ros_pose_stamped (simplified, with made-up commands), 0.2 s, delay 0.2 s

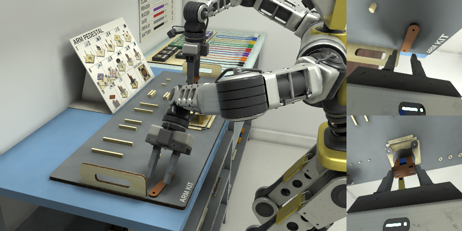R 430 16 171, 0 0 -100, 4 -100 0, 59. L 388 420 49, 7 64 -77, -99 11 0, 37. Base. Camera 97 1110 588, 31 -84 -44, -94 -35 1
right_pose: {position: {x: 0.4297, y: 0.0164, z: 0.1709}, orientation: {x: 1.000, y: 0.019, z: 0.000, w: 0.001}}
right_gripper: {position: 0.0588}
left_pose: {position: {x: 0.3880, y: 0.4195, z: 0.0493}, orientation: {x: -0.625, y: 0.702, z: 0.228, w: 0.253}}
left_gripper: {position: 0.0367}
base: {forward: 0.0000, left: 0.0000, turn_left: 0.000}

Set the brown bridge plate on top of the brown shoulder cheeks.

right_pose: {position: {x: 0.4298, y: 0.0175, z: 0.1636}, orientation: {x: 1.000, y: 0.019, z: 0.004, w: 0.003}}
right_gripper: {position: 0.0459}
left_pose: {position: {x: 0.3881, y: 0.4194, z: 0.0492}, orientation: {x: -0.625, y: 0.702, z: 0.228, w: 0.253}}
